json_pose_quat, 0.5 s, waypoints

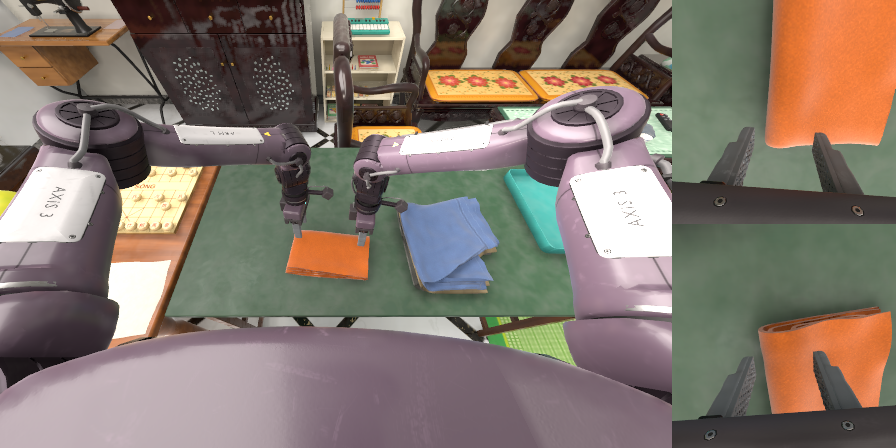R 468 -63 819, -14 2 -99, -99 9 14, 52. L 488 126 821, -14 1 -99, -99 9 14, 52. Base. Head 2 58. Camera 126 3 1417, 53 2 -85, 4 -100 0
{"right": {"position": [0.468, -0.063, 0.819], "rotation": [0.045, 0.672, -0.737, -0.054], "gripper": 0.052}, "left": {"position": [0.488, 0.126, 0.821], "rotation": [0.047, 0.672, -0.737, -0.053], "gripper": 0.052}, "base": [0.000, 0.000, 0.000], "head": [0.037, 1.004]}

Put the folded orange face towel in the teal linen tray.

{"right": {"position": [0.468, -0.064, 0.792], "rotation": [0.040, 0.673, -0.737, -0.049]}, "left": {"position": [0.488, 0.126, 0.793], "rotation": [0.042, 0.672, -0.738, -0.049]}, "head": [0.038, 1.004]}
